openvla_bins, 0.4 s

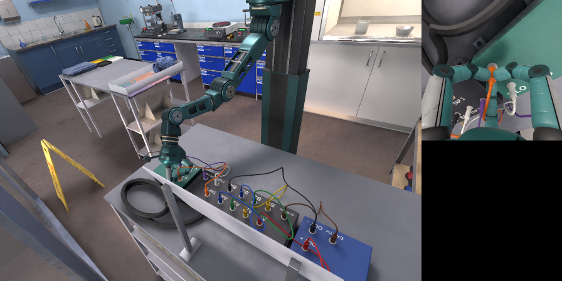R -126 144 847, 15 81 56, 33 -58 75, 7, tips 0 -11 135, 10 6 136, -11 7 136. Base. Camera 1503, -12 -79 -60

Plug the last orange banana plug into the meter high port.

129 132 132 128 128 128 0 128 128 128 128 128 128 128 128 128 128 128 128
